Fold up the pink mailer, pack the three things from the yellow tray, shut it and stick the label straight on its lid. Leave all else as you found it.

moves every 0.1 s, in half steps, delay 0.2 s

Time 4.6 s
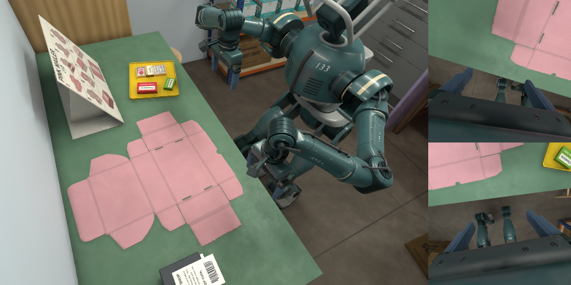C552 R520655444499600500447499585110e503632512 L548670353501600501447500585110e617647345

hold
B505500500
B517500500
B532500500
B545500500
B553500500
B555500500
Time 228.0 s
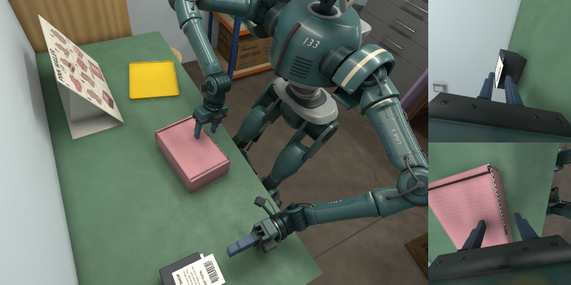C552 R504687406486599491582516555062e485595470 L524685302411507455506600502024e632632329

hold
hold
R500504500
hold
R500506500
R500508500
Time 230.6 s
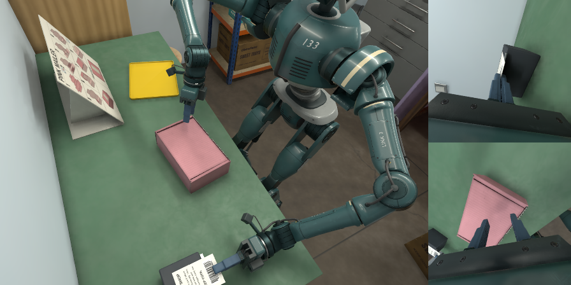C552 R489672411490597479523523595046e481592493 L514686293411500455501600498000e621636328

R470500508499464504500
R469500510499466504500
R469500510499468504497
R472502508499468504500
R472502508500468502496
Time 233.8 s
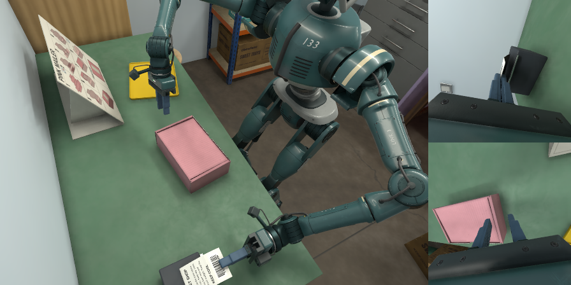C552 R469672416501596473446524581036e478600506 L518679295411500455501600498000e627632328

L513466525
L506476536500498500500
L501478549
L495480562500496500500
L490484574500496500500
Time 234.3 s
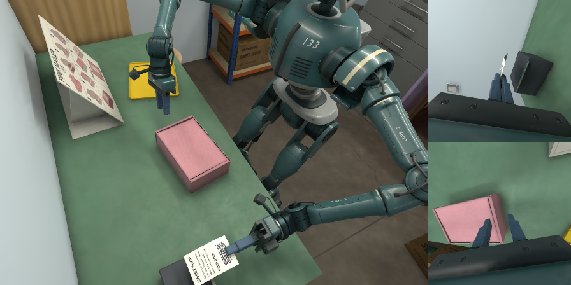C552 R469672416501596473446524581036e478600506 L521669301411501454502600498000e634627328

L484488582500496500500e477504495
L483488586
L483490586500498502500
L486496581500496502500
L489500579500496500500
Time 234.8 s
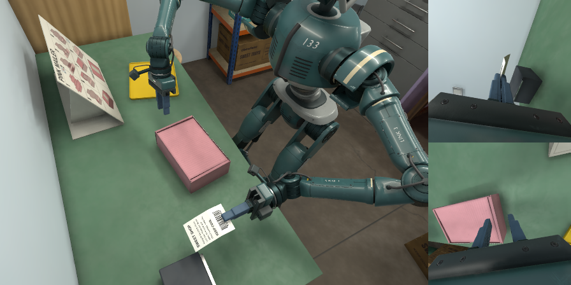C552 R469672416501596473446524581036e478601506 L518665321413501451502600498000e631628327

L491498580500496500500e451522501
L492498582500496500500
L492500582500496500500
L490502582500496500500
L488502581500496500500e429538517
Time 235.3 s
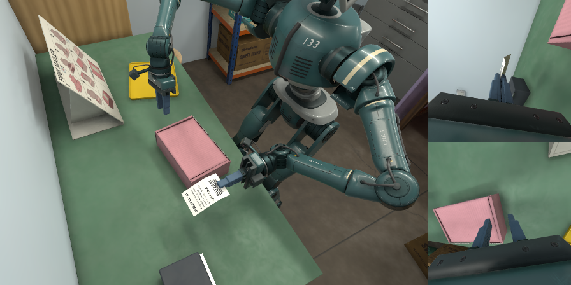C552 R469672416501596473446524581036e478600506 L515664346415501448502600498000e615637329

L487500577
L485498577500496500500
L484500574
L480500571500496502500e428536540
L477500569
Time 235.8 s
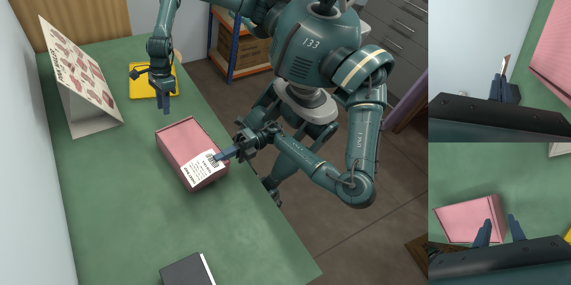C552 R469672416501596473446524581036e478600506 L513664366416501445502600499000e600646334

L475500566500498500500
L476502564e454542553
L475502560500498500500e471554559
L475502558e482560564
L475502556500498500500e486556564
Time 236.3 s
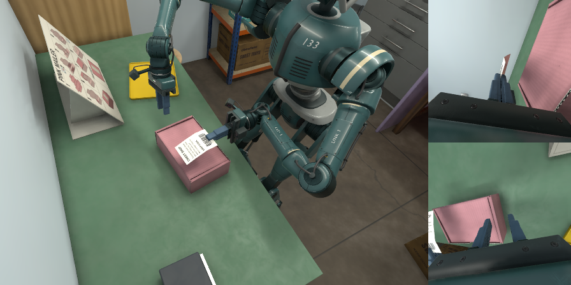C552 R469672416501596473446524581036e478601506 L506665386418501443502600499000e582660350

L476504552e488548565
L478502546e490538557
L486502528
hold
L500500500
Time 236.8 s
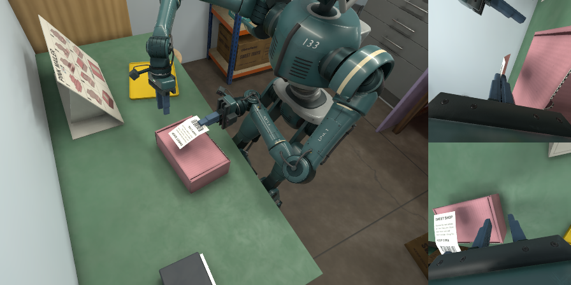C552 R469672416501596473446524581036e478601506 L500665399419501441502600499000e579670364

L500500500500500500500
L500500500
L500504500
L502520500
L502540500
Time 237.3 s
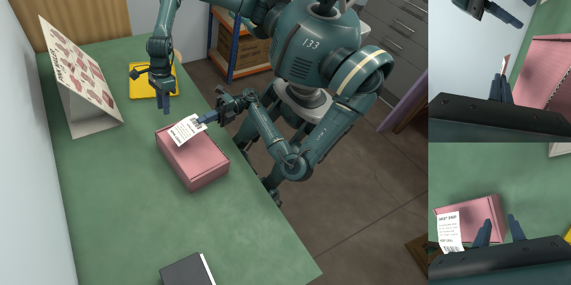C552 R469672416501596473446524581036e478601506 L499665401419501441502600499000e578671365

L502550498
L502550498
L502542500
L502532502
L502522502503500497500
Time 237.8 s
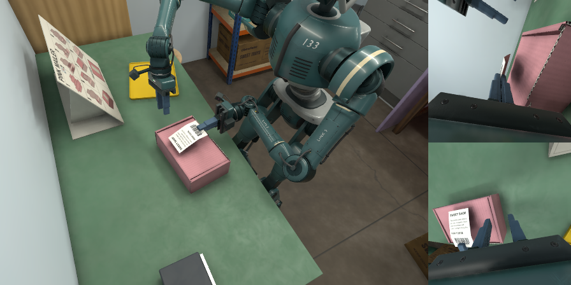C552 R469672416501596473446524581036e478601506 L500675400419500441502600499000e582674366

L502514502506500491500
L502510500507500487500
L502510500509500488500
hold
hold
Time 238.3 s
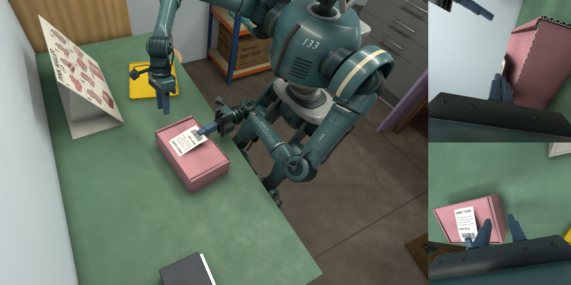C552 R469672416501596473446524581036e478601506 L500681401419507441507600502000e583675367

hold
R509502477506500501500
R520504455512498501500
R525506442516498501500 L500502500
R527510440516500501500
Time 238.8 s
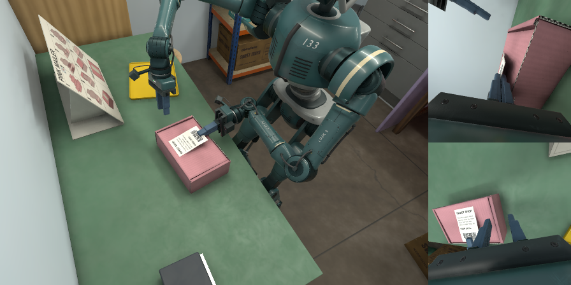C552 R469672415501597474446522581036e478600504 L500682401419511442510599504000e584676367

R529514441518500502500e515494405
R532516439518498502500
R531518441516498503500
R530524445514500503500
R527528451512500503500
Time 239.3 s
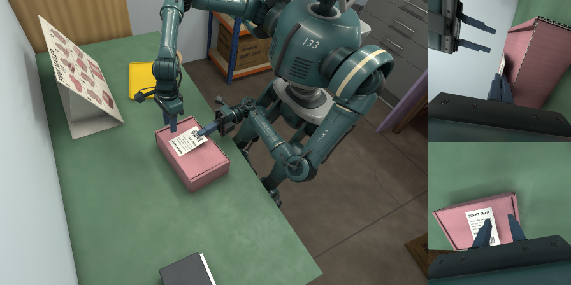C552 R477676398500600491445508583036e481600479 L500682401420511442510599504000e584676368

R525528460508500500500
R515526477504500501500
R504520493
R498518500
R498514500 L498500498
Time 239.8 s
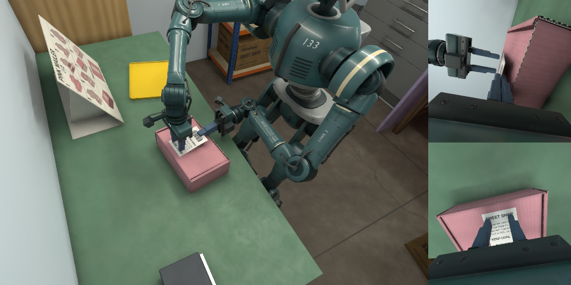C552 R484683387499600500445499583036e487605461 L500682401420511442510599504000e584676368

R500510500
R500512500 L498500498
hold
hold
hold
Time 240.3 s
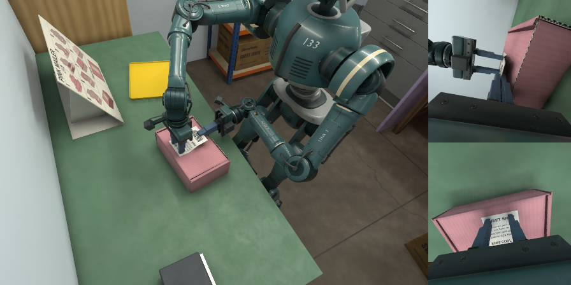C552 R484685387498600500445499583036e487606461 L500682401419511442510599504000e584675367

hold
hold
L498500498
hold
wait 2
L498500498500500500514
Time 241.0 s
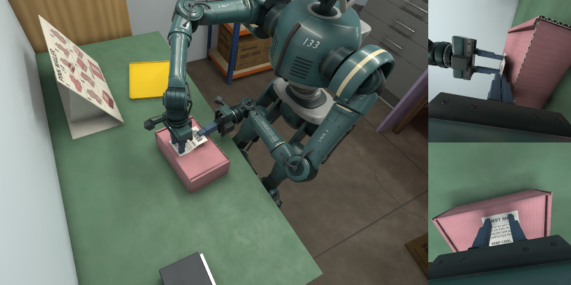C552 R484685387498600500445499583036e487606461 L500682401419511442510599504000e584675367

L498498498500500500508
hold
L500500500
L509498504
L518498512e498502502
L525498518
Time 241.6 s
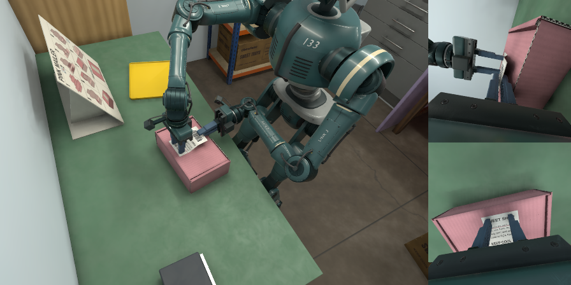C552 R484685387498600500445499583036e487606461 L500681401419510442510599504007e584675367

L528496522e513514517
L523498517e520520521
L516498512
L507500506
hold
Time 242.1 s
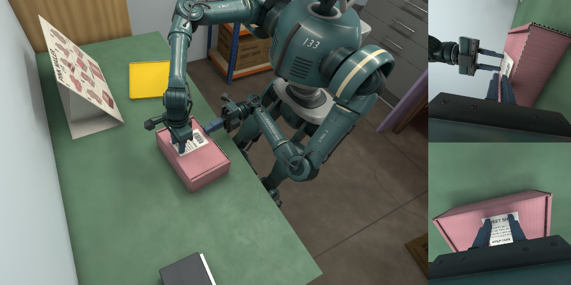C552 R484685387498600500445499583036e487606461 L506681405419511442510599504007e586678369

hold
hold
R500500502 L518494483500500500503
R503490505 L536488467500502500505
R518484512500500498500 L544488458498504502500
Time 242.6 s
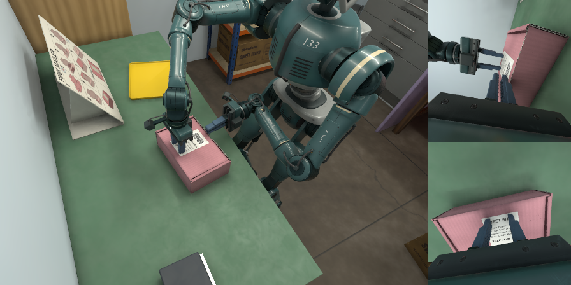C552 R484685387498600500445499583036e487606461 L508680406419510442510599504007e587679370

R534484522 L545488454497506503504
R537496527e494476517 L544488448
R536506524 L544488440500504502505
R523514515 L543492434500504502500
R508518508 L544494428498504502505
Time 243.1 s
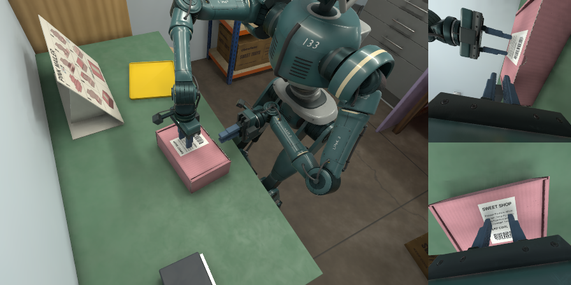C552 R491683391499600500444499583036e486602464 L520677393417509445509600503020e599675357

R500516502 L542494427498504502500
R500512500 L542496429500504502510e576436445
R500510500 L539498433499504504500
L534498438500504502518
R500500500 L531496443
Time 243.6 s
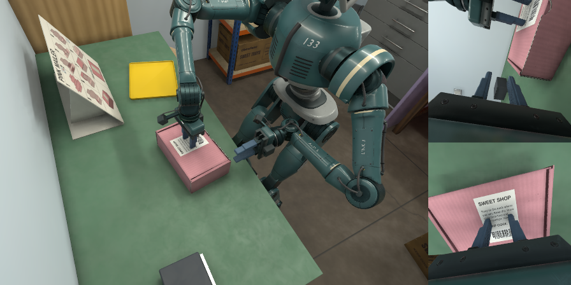C552 R493686393499600500445499583036e486602465 L532675373414507449507600502036e619661340

R502488500 L526496444500502502525
R514484509 L524496446
R528486521 L523496450498502502524
R532496523 L518498453
R530506521 L514500456500502500521
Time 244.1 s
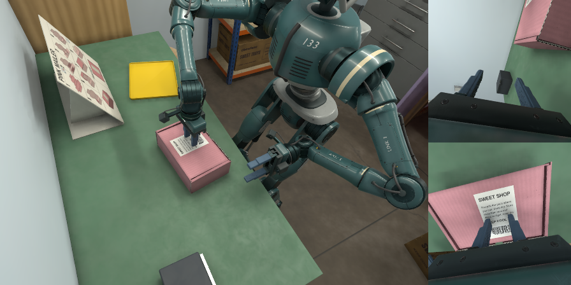C552 R495683395499600500444499583036e485601466 L539674358413505451505600501073e636645334

R519514514 L511500459500502500500
R507518506 L508500463500502500517
R502518502 L505498468
R502514500 L504498474498502502500
L503500484
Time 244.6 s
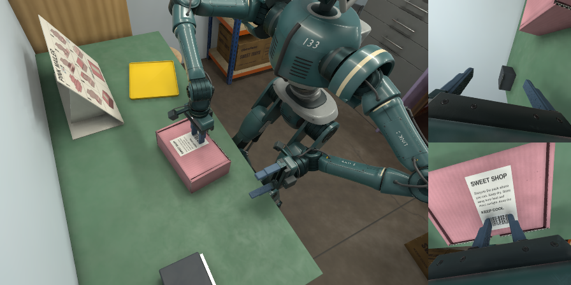C552 R500686398499600500445499583036e484600468 L543674346412505453505600500110e645633333

L501502494500500500500
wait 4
L498500500
hold
L498500500
hold
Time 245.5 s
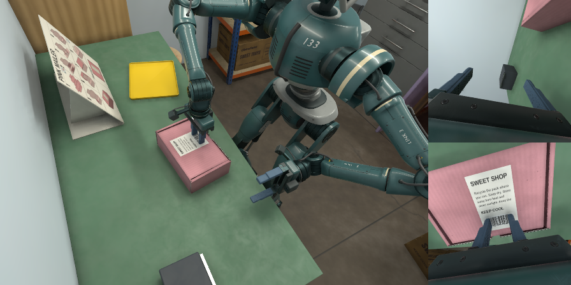C552 R500686398498600500445499583036e485600468 L543674344412504453504600500110e646632333

hold
R502490500
R502470500500500498506
R500454502
R496452509500500500518
R489454522e498468528
R482458535500500500516
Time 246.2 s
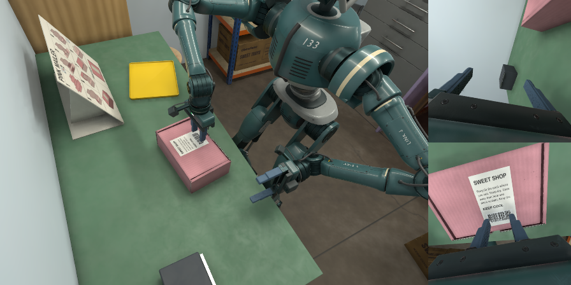C552 R500680399499600500445499583042e485598469 L543674344412504453505600500110e646632333

R475462550
R473466560500500500515
R470472561
R471478559502500500510
R471484557
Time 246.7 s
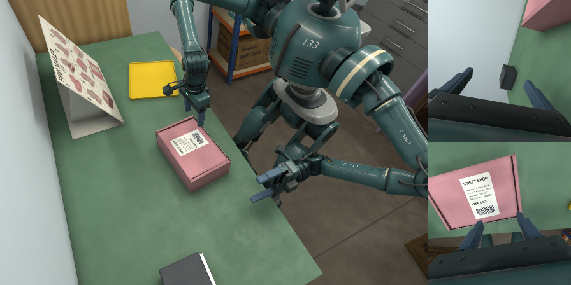C552 R495669410499600500445499583076e482591483 L543674344412504453504600500110e646632333

R472486555500500498507e499492559
R471488557
R471490557500500500507
R472492555
R472492555502500500506
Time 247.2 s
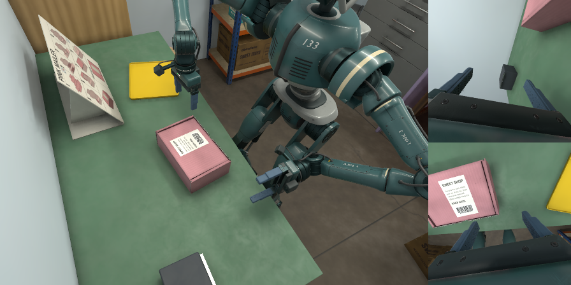C552 R487664425499600500445500583093e481589500 L543674344412504453505600500110e647632333

R472494553
R472496551500500500505
R475498548e510504547
R478498542
R487498524
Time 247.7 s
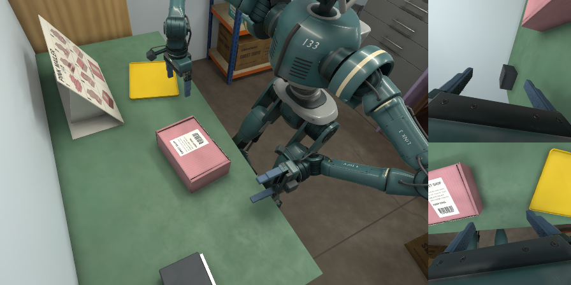C552 R479662442499600500445500583110e483591519 L543674344412504453505600500110e647632333

R494500509502500500500
hold
R500500498
hold
hold
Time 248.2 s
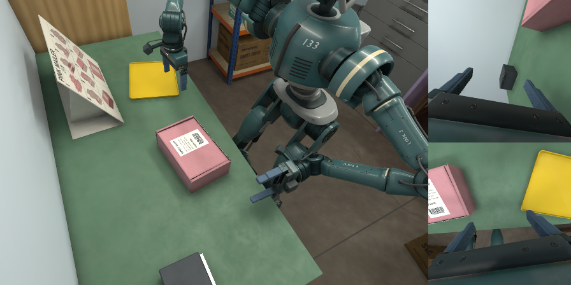C552 R477662446499600500444499583110e484592522 L543674344412504453505600500110e647632333

hold
hold
hold
hold
hold
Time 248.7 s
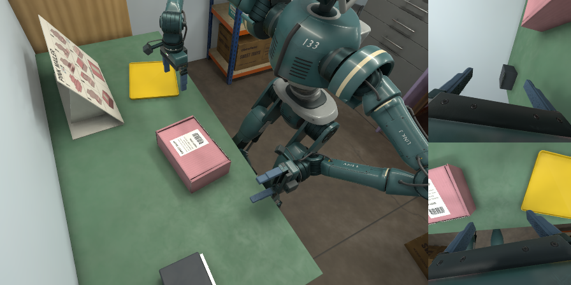C552 R477662446499600500444499583110e484592522 L543674344412504453505600500110e647632333

hold
hold
hold
hold
hold
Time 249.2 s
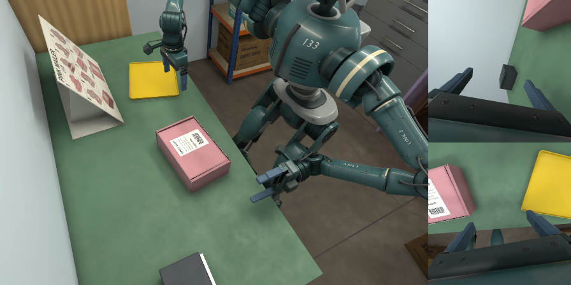C552 R477662446499600500444499583110e484592522 L543674344412504453505600500110e647632333

done
